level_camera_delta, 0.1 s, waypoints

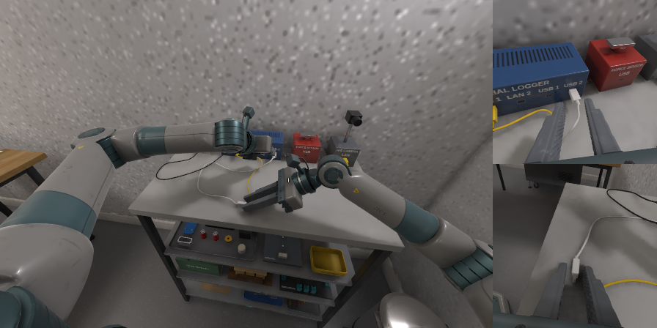R 4 434 383, -80 58 12, 15 0 99, 26. L 79 370 572, 46 60 65, 88 -24 -41, 31. Base. Head 20 36. Camera 452, 0 60 80, 100 0 0

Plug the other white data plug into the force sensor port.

R500500500500500500474 L500500500 B500500500 E499500
